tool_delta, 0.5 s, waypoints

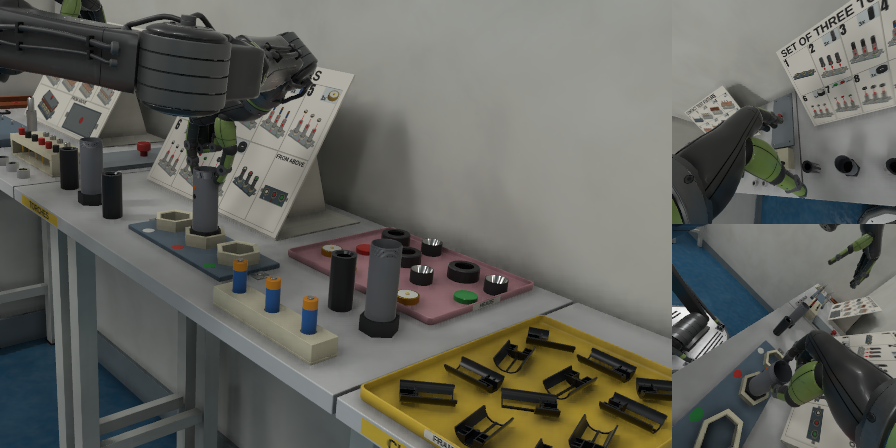R -176 301 1156, -12 99 5, -82 -13 56, 20, tips 15 22 124, 14 70 125, 6 45 63, -10 43 56, -22 42 51. L -437 162 1400, 0 100 0, -47 0 -88, 96, tips 15 12 123, 21 -106 124, 4 -106 125, -13 -107 122, -28 -104 102. Base. Camera 422, 2 31 95, 100 -7 0

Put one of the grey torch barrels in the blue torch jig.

R500500508501499500504t500496500i500503500m500500500r500499500l501499501 L500500500500500500500
